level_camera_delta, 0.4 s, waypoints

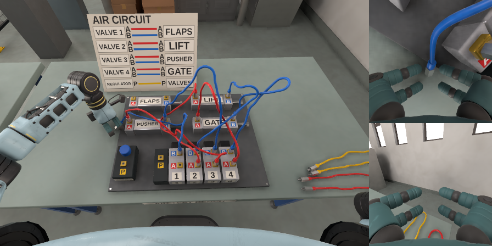R 620 412 156, 87 0 48, 48 0 -87, 26, tips 18 -21 109, 19 21 109, -19 21 109, -19 -21 109. L -269 588 342, 16 97 -20, 61 -26 -75, 27, tips 19 21 109, 19 -21 109, -19 -21 109, -19 22 109. Base. Head 0 57. Camera 1410, 0 84 54, 100 0 0

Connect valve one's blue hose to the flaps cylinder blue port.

R500500500500500500499t500500500i500500500m500501500r500500500 L500501500500500500490t500495500i500505500m500505500r500495500 B500500500 E499500
